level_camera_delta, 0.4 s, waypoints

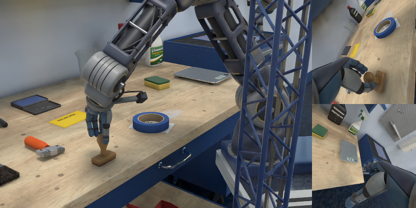R 360 230 1353, 0 100 0, -12 0 99, 81, tips 13 -10 103, 18 89 104, 3 90 105, -11 90 102. L -132 399 857, 0 100 0, 37 0 -93, 34, tips 13 -17 104, 17 -62 105, 4 -64 105, -11 -62 102. Camera 469, 0 34 94, 100 0 0

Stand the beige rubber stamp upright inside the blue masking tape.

R500500500500500500500 L500507500500500500487t500495500i500508500m500509500r500507500
